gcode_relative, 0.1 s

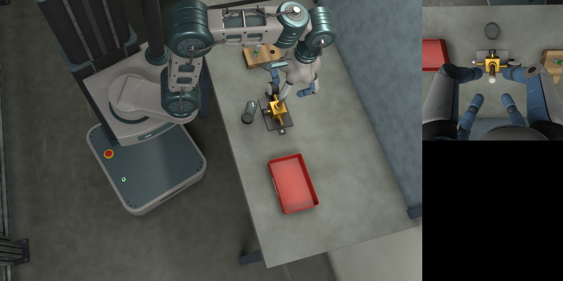R 338 391 180, 0 0 -100, -43 90 0, 57, tips 0 -38 157, 38 0 157, 0 38 157, -38 0 157. Base. Camera 621 -126 1079, -27 24 -93, 55 84 5

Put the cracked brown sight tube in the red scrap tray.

G91 G1 X0.0 Y0.0 Z0.0 A0.0 B0.0 C0.0 S56.7
